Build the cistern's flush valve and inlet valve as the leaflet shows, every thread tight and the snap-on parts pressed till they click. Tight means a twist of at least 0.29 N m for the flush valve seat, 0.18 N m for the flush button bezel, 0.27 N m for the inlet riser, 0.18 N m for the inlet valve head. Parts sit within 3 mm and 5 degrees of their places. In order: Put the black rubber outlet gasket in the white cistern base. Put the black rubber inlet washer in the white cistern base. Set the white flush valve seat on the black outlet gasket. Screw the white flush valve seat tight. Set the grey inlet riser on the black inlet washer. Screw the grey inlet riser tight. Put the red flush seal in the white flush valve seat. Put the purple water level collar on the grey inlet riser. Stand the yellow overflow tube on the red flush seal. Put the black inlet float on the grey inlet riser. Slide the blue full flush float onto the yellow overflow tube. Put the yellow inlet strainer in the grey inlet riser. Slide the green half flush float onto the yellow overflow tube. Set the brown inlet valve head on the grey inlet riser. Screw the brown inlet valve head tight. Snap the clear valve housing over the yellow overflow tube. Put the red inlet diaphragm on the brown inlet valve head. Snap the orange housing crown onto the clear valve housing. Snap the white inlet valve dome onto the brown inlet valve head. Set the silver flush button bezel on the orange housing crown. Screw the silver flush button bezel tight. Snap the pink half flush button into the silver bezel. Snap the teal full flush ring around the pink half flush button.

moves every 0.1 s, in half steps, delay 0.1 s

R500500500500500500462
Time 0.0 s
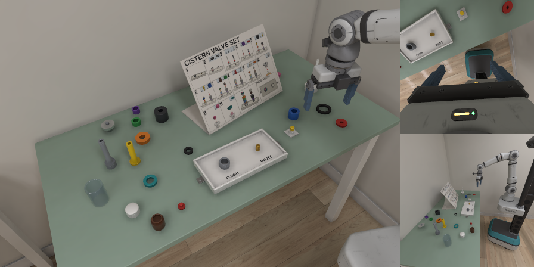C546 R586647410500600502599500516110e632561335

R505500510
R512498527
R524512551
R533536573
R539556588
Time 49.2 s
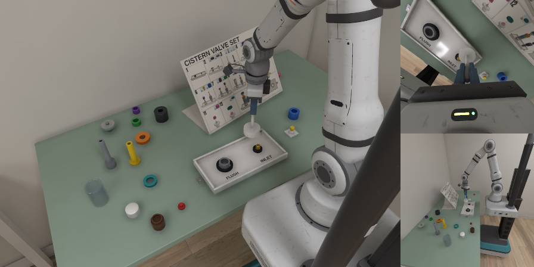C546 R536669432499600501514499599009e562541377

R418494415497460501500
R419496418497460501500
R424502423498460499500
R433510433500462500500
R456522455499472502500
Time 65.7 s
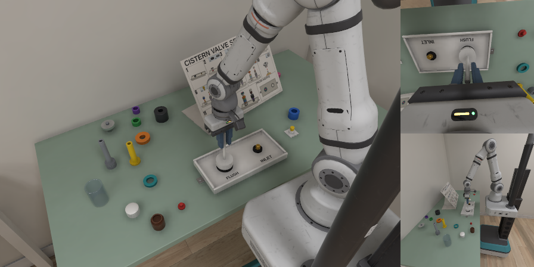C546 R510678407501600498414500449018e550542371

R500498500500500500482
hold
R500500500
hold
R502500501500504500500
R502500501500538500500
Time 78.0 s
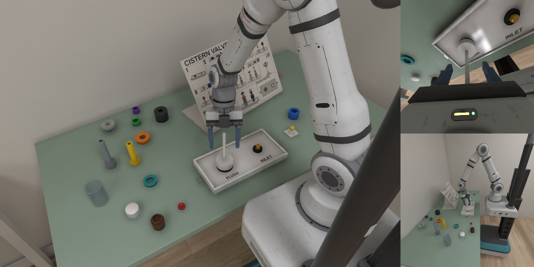C546 R512681406499594467600501498072e544549386

R499564496492500499500
R499568496494500500500
R501562498496500501500
R501550498
R501532498498500499500
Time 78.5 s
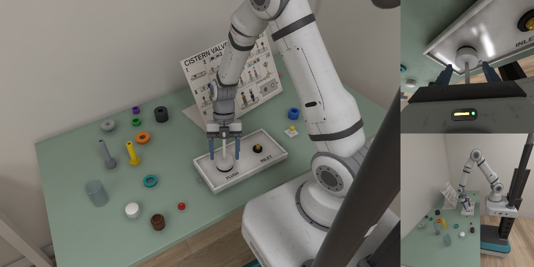C546 R512696405499592460600501498072e536559398

R501514498
hold
R502498501500500500460
R500498500500500500460
R500500500500500500460
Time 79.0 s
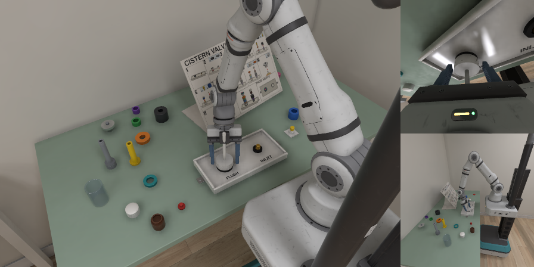C546 R512700405499591459600500498072e534562401

R500500500500500500460
R500500500500500500460
R503500499500500500490
R503500499500500500490
R503500499500500500490
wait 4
R503500499500510500500
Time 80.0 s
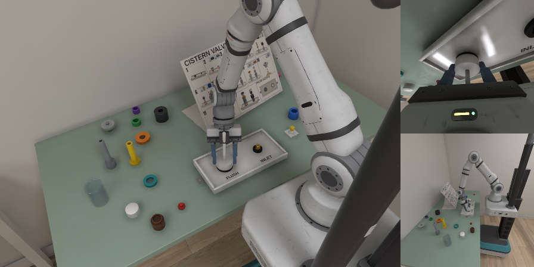C546 R512700405499591459600500498057e534562401

R502500501500518500500
R502500501500520500500
R502500501500520500500
R502500501500520500500
R502500501500518500500
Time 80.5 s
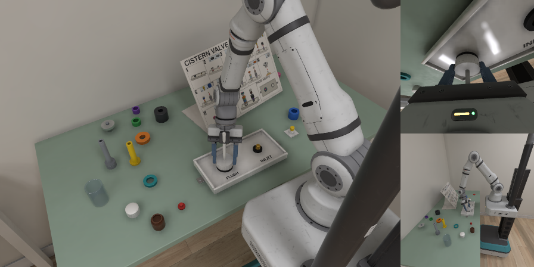C546 R511700405494591459599500486057e536561402

hold
hold
hold
R500500500500500500500
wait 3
R500500500500500500514
R500500500500500500512
hold
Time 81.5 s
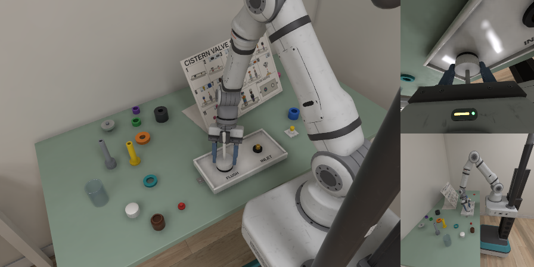C546 R511700405492591460598500481057e536561402

hold
hold
hold
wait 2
R501476498500504500500
R503450499
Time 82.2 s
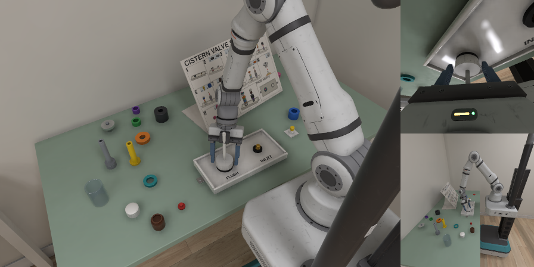C546 R511700405492591460598500481069e536561402

R503416499
R503396499
R501386498
R501386498
R498390499
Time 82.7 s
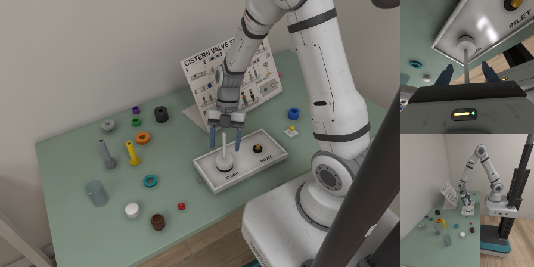C546 R512679405491591460598500479069e547549388

R496402501500498500500
R478430504503486499500
R454458506507474498464
R426484510509466499500
R407498510511464499500
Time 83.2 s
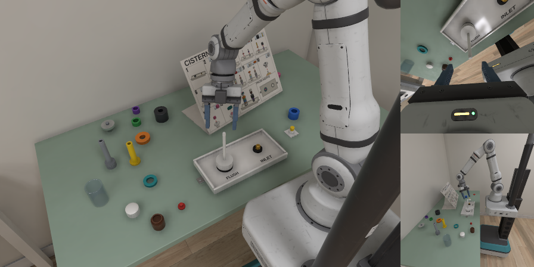C546 R507658405495592462599500488069e553543375

R398508510513462500500
R393512508512462502500
R392510510511462504500
R391508512511462504500
R391508512511462504500
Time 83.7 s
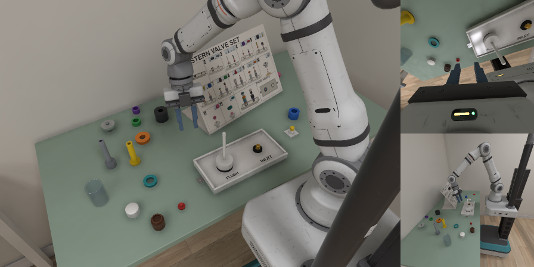C546 R482659408506596472598500521033e537549379

R391508512511462506500
R391508514510462507500
R393508514512462508500
R391510514512462508500
R391510512510462507500
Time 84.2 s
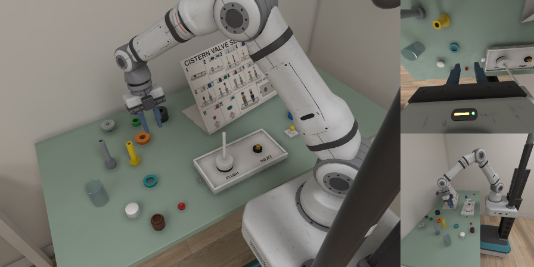C546 R454661411510598484585500553033e518560381

R389508513510462509500
R389508513510462509500
R391510512509462511500
R398516510507462511500
R409524509507462511500
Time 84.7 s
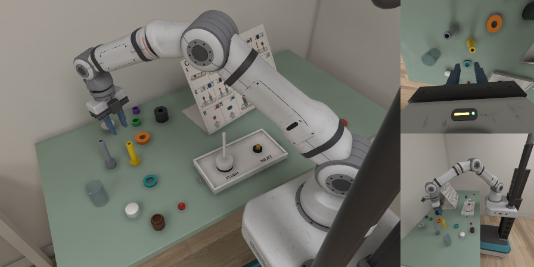C546 R426664415506600496562500578033e502577382

R422534509505464510500
R448538507505470510500
R474534504504480508500
R493518502503490505500
R497506501
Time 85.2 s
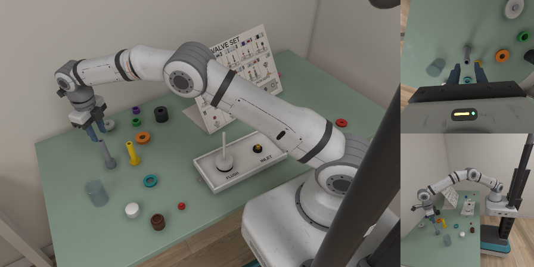C546 R410672417499600501538499592033e492591382

hold
hold
R502520501
R502542501
R502562501
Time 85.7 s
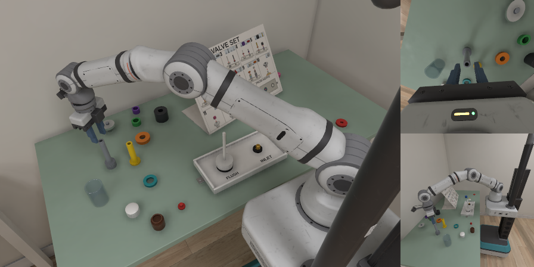C546 R409674417498600501537499593033e492592382

R502568501
R503562499
R503550499
R500526500
R500508500
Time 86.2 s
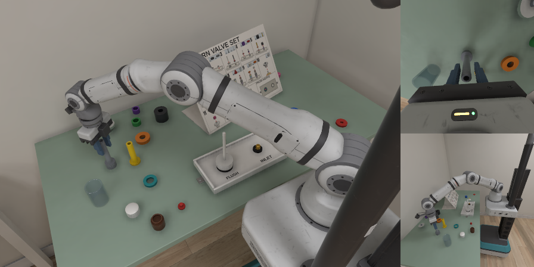C546 R410689417499600501537499593033e489598383

R500500500
R501500498500500500467
R500500500
hold
hold
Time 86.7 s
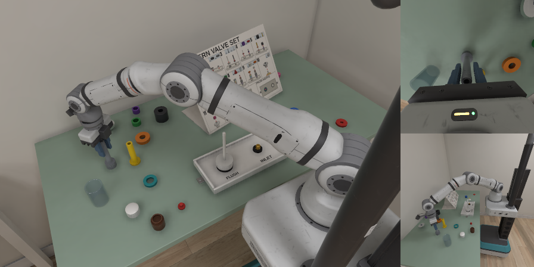C546 R409690417498600501537499593024e489598383

hold
hold
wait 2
R501478498
R503452499500498500500
R509420499500496500500
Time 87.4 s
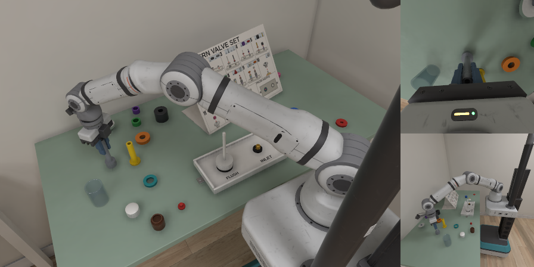C546 R410688417499600501537499593018e489598383

R519400500498494499500
R535396501500492500500
R552402502500490500500
R575418503500490500500
R591436504498492499500
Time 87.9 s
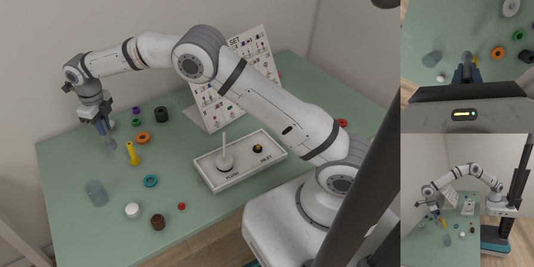C546 R418664417498600501530500595018e498582381

R603456505499492497500
R609472507501492498500
R611486506501490498500
R614496505500492500500
R615506503500492500500
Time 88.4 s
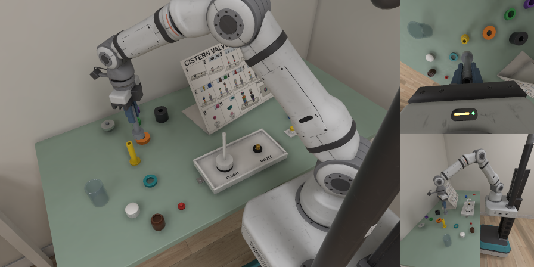C546 R445656419498600501523500597018e517561379

R615512503501494498500
R612516504501494498500
R610518505499494497500
R609518507498494499500
R609518507500494500500
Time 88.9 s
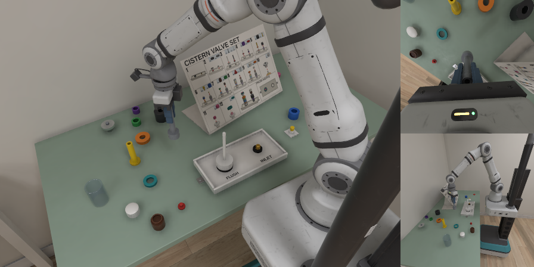C546 R473660420498600500517500599018e534549376

R611518506501494498500
R614518505501494498500
R614520505501494498500
R612520504500494500500
R611520506500492500500
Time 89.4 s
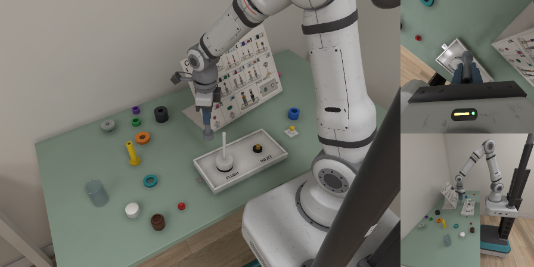C546 R502665421498600500512500599018e549543373

R611520506501492498500
R613518506501494498500
R611518506501494498500
R607526507501494498500
R599534506501494498500
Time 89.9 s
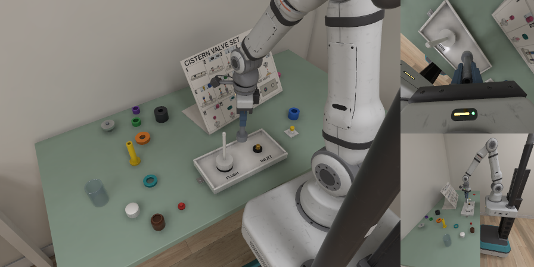C546 R531670423498600500506500600018e560540372

R568540505501496498500
R535538501501496498500
R511526499
hold
R502500501
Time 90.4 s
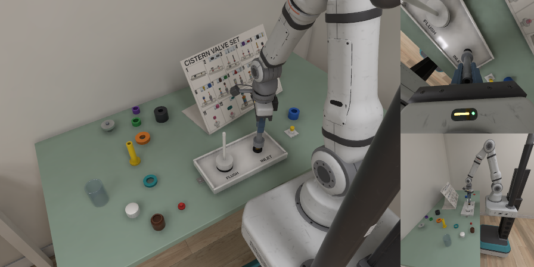C546 R543678424499600500502500600018e562541377

hold
hold
R497498501
R497500501
R497502501
R499506502
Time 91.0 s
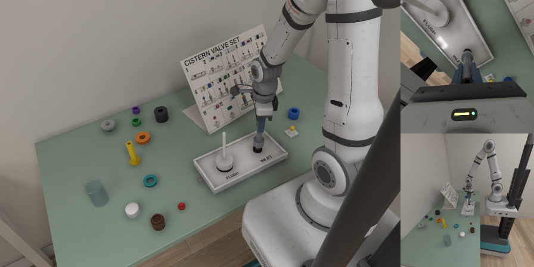C546 R543678424499600500502500600018e562541377

R500510500
R501512498
R500510500
R500506500
R500506500
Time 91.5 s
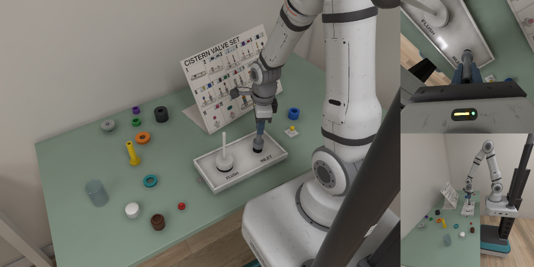C546 R542681424499600500502500600018e561542380

R501510498
hold
hold
hold
R500502500500544500500
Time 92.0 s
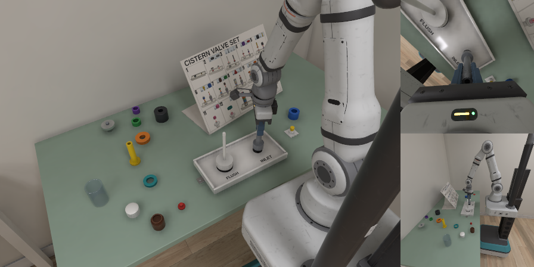C546 R543682424499600500502500600018e561543381

R500502500500590500500
R500502500500614500500
R500502500500614500500
R500502500500614500500
R500502500500614500500
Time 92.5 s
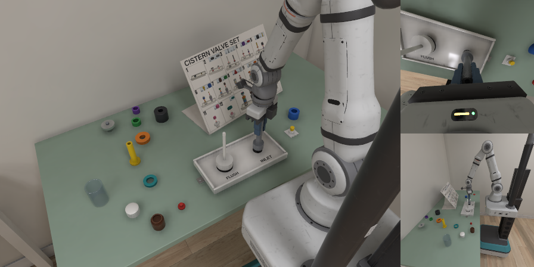C546 R543682423499600501573500569018e561543381

R500502500500616500500
R501502498500616500500
R501502498500616500500
R501502498500614500500
R501502498500614500500
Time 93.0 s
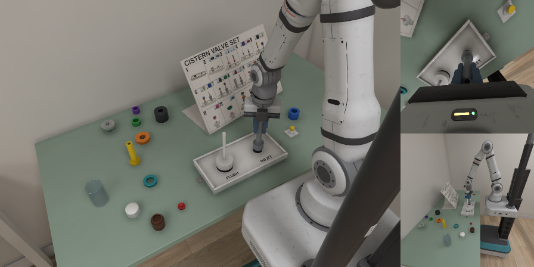C546 R542682422501600501597500475018e561543381

R501502498500614500500
R501502498500616500500
R501502498500616500500
R501502498500614500500
R501502498500614500500
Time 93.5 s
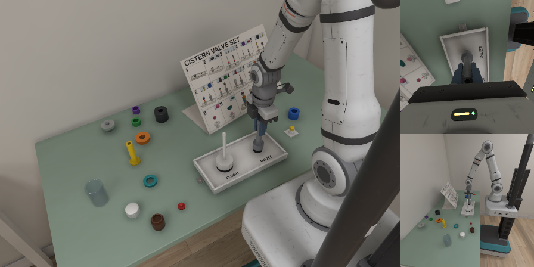C546 R541682422502600500531500405018e561543381

R501502498500614500500
R501502498500616500500
R501502498500616500500
R501502498500608500500
R501502498500570500500
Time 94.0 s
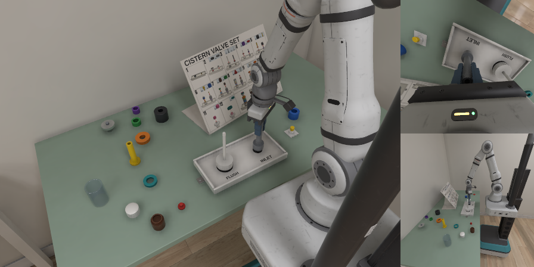C546 R541682423501600499437500422018e561543381

hold
R501502498500506500500
hold
hold
R500500500
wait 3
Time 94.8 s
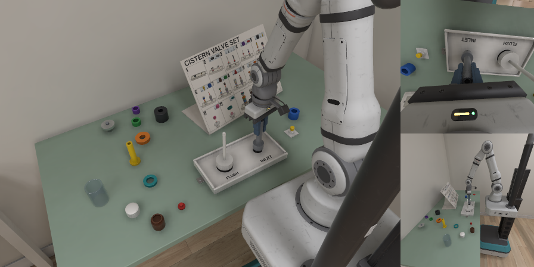C546 R541682423501600499422500437018e560543381

R500500500500500500514
R500500500500500500509
hold
hold
R500500500500496500500
R501500498500464500500
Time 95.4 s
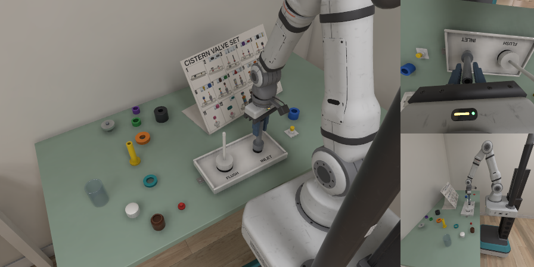C546 R541682423501600499422500437027e560543381

R501500498500420500500
R501500498500392500500
R500500500500384500500
R500500500500384500500
R500500500500384500500
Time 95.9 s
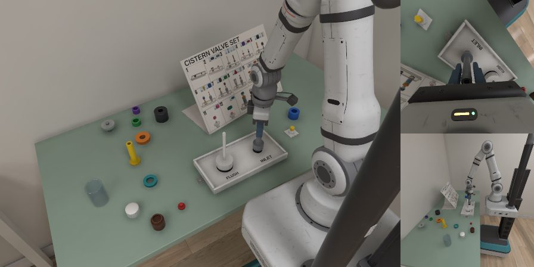C546 R541682422502600500488500401027e560543381

R500500500500384500500
R500500500500384500500
R500500500500386500500
R500500500500386500500
R500500500500384500500
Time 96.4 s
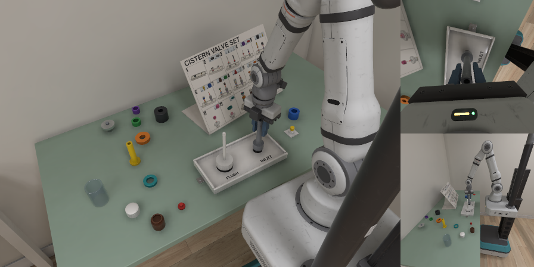C546 R542683422501600501578500437027e560543381

R500500500500384500500
R500500500500384500500
R500500500500384500500
R500500500500384500500
R500500500500384500500
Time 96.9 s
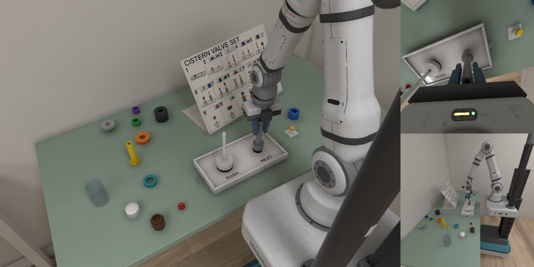C546 R543683422499600502594500534027e560543381

R500500500500384500500
R500498500501384498500
R500498500501384498500
R500500500500384500500
R501500498500384500500
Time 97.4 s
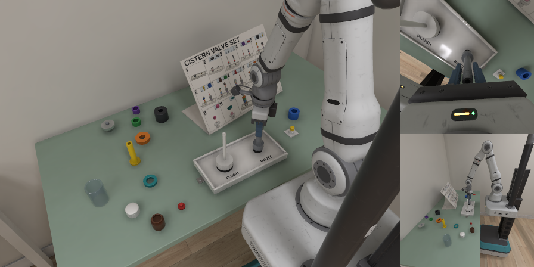C546 R543682423499600500520500598027e560543381

R500500500500384500500
R500500500500384500500
R500500500500386500500
R500500500500386500500
R500498500500384500500
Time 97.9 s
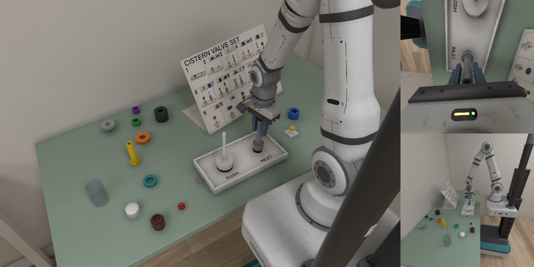C546 R542683424499600499427500568027e560543381

R500500500500384500500
R500500500499388502500
R500500500499420502500
hold
R500500500502492501500
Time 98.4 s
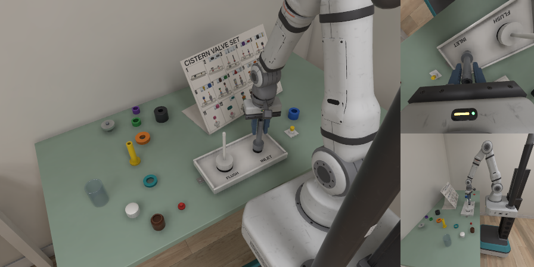C546 R541683424500600498401499489027e560543381

hold
hold
R500500500500500500473
hold
hold
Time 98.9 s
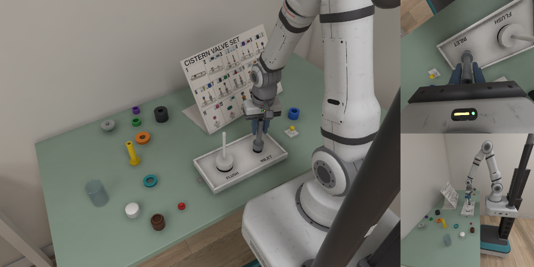C546 R541683424499600499401499488021e560543381

R500498500
R500498500500504500500
R500498500500538500500
R500498500498580499500
R500498500498608499500
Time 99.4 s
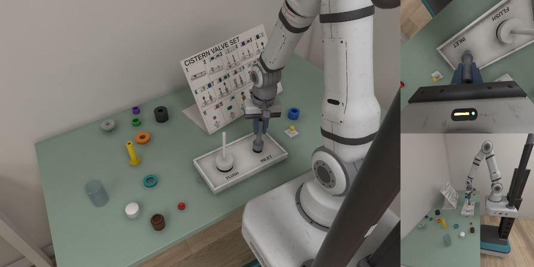C546 R541683424499600499400499505018e560543381

R500498500500614500500
R500498500500616500500
R500500500500616500500
R501498498499616502500
R501498498499616502500
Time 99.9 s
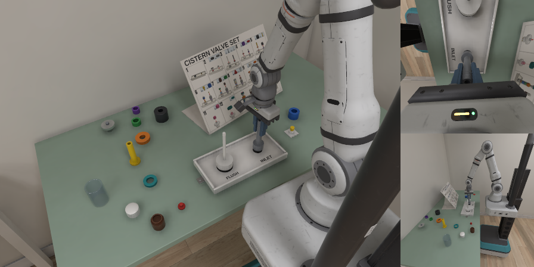C546 R542683424499600500451499587018e560543381

R501498498499616502500
R501498498499616502500
R501498498499616502500
R501498498499616502500
R501498496499616502500
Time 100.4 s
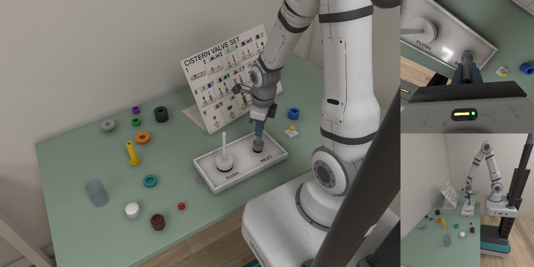C546 R543683423499600501549500587018e560543381

R501498496499618502500
R501498496500618500500
R501498496500616500500
R501498496500616500500
R501498496500616500500
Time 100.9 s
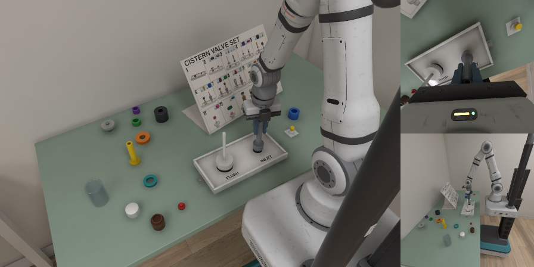C546 R542683422500600501600500504018e560543382

R499498496500616500500
R499498496500616500500
R499498497500616500500
R499498497500616500500
R499498497500616500500
